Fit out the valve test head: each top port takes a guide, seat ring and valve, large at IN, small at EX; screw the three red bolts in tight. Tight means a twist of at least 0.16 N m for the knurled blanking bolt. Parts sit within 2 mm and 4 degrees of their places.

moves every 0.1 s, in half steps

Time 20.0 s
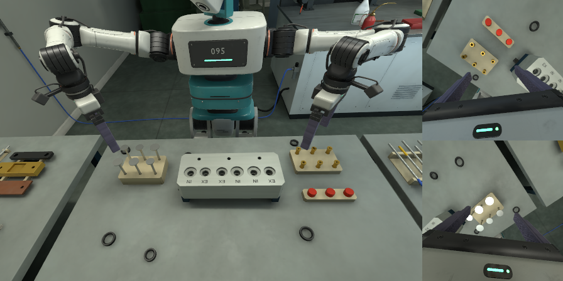C545 R402614369500600500436500577128e369550436 L573621368500600500430500428128e630566416

hold
L500518500500500500460
L500538500500500500460
L501562499500500500460
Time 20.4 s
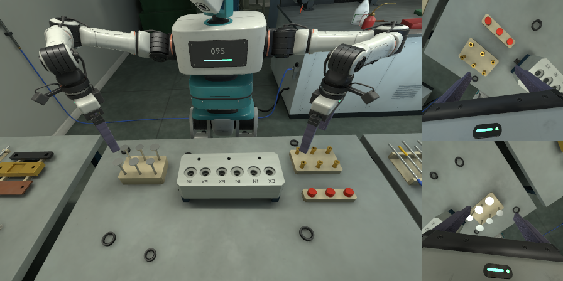C545 R402613369500600500436500577128e369550436 L573625368500600500430500428128e630567416

L500580497
L499588499500500500460
L500586500497500500460
L500568500497500500460
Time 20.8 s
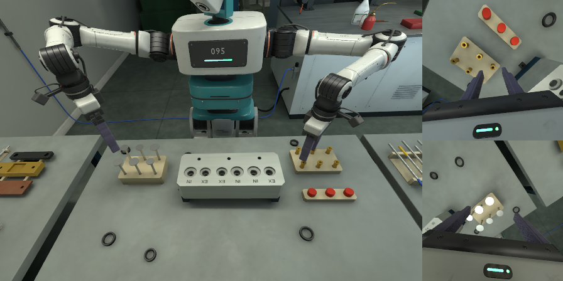C545 R402613369500600500436500577128e369550436 L573645368500600500430500428043e630571415

L500546500
L500522500
L500506500
hold
L500500500
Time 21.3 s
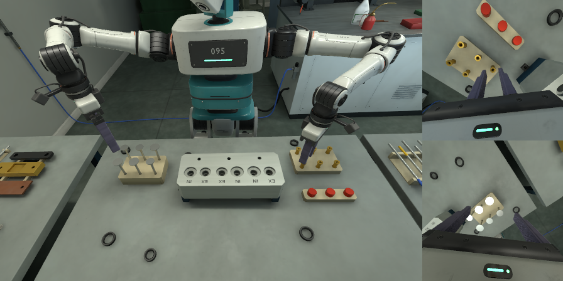C545 R402613369500600500436500577128e369550436 L573650368500600500430500428035e630573415

L500502500
L500512500
L499524499
L500528497
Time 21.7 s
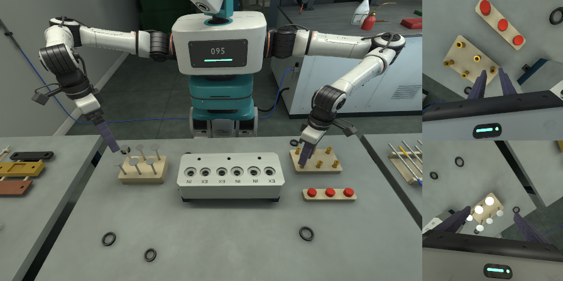C545 R402613369500600500436500577128e369550436 L573652368500600500430500428035e630574415

L500524497
L500514500
hold
hold
hold
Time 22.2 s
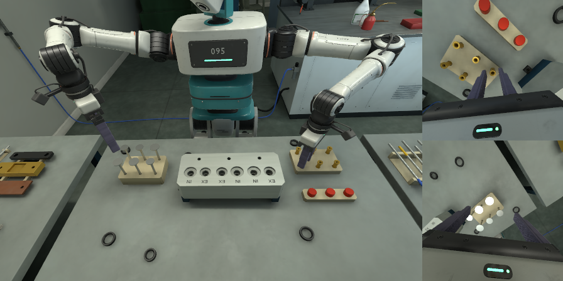C545 R402613369500600500436500577128e369550436 L573656368500600500430500428035e630575414

L500500500500500500465
hold
hold
hold
hold
